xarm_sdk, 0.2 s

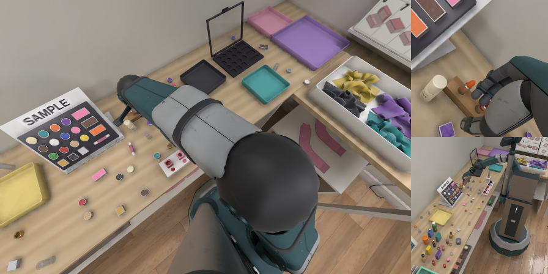R -48 627 100, 0 0 -100, -15 99 0, 30, tips 15 24 125, 21 69 125, 4 69 125. Base. Head 52 69. Camera -25 217 605, 23 28 -93, 78 -62 0
arm.set_servo_cartesian([-47.8, 626.6, 100.2, -179.7, 0.0, -171.6])
arm.set_gripper_position(265)
arm.move_thumb(15.1, 24.4, 124.6)
arm.move_index(21.3, 69.2, 125.0)
arm.move_middle(4.4, 69.3, 125.0)
base.move(0.0, 0.0, 0.0)
head.move(51.5, 68.7)

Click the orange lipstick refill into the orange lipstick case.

arm.set_servo_cartesian([-61.1, 661.7, 100.0, -180.1, -0.3, -171.1])
arm.set_gripper_position(268)
arm.move_thumb(14.6, 23.8, 123.9)
arm.move_index(21.4, 69.3, 125.0)
arm.move_middle(4.4, 69.4, 125.0)
